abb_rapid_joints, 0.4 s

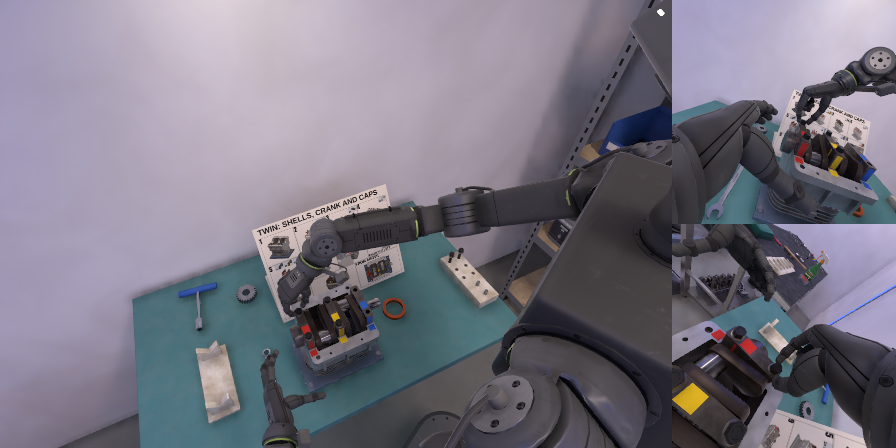R joints 48 4 -64 62 60 -53 -29, 528 102 225, 0 0 -100, 30 95 0, 8, tips 9 25 104, 18 54 105, 6 37 59, -8 35 52, -18 34 47. L joints 36 62 -97 89 56 43 66, 416 206 226, 13 -92 -36, -98 -7 -19, 81, tips 12 25 95, 18 -104 95, 3 -104 96, -10 -104 93, -24 -101 75. Torso joints 938. Base. Camera 137 363 976, 48 -50 -72, -75 -66 -4
T_ROB_R: MoveAbsJ [47.8,3.8,-63.8,62.3,60.3,-53.1,-29.1], vmax, fine, tool0;
T_ROB_R: g_MoveTo 8.2;
T_ROB_R: Set_thumb [9.0,25.0,104.0];
T_ROB_R: Set_index [17.9,54.1,105.4];
T_ROB_R: Set_middle [5.6,37.5,58.6];
T_ROB_R: Set_ring [-8.1,34.8,51.9];
T_ROB_R: Set_little [-18.1,34.4,47.1];
T_ROB_L: MoveAbsJ [36.5,62.4,-97.4,89.1,56.2,42.5,66.5], vmax, fine, tool0;
T_ROB_L: g_MoveTo 80.6;
T_ROB_L: Set_thumb [12.4,25.1,95.0];
T_ROB_L: Set_index [17.6,-103.5,95.3];
T_ROB_L: Set_middle [3.4,-103.9,96.2];
T_ROB_L: Set_ring [-10.4,-104.5,92.8];
T_ROB_L: Set_little [-24.4,-100.7,75.2];
Set_torso [938.1];
Set_base [0.0,0.0,0.0];

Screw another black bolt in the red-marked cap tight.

T_ROB_R: g_MoveTo 0.4;
T_ROB_R: Set_thumb [10.0,38.2,103.2];
T_ROB_R: Set_index [18.9,40.3,103.6];
T_ROB_R: Set_middle [5.6,37.4,57.7];
T_ROB_R: Set_ring [-8.1,34.8,51.1];
T_ROB_R: Set_little [-18.0,34.4,47.2];
T_ROB_L: Set_thumb [12.9,25.8,94.0];
T_ROB_L: Set_index [17.5,-103.8,94.8];
T_ROB_L: Set_middle [3.5,-104.7,96.4];
T_ROB_L: Set_little [-24.3,-100.3,75.8];
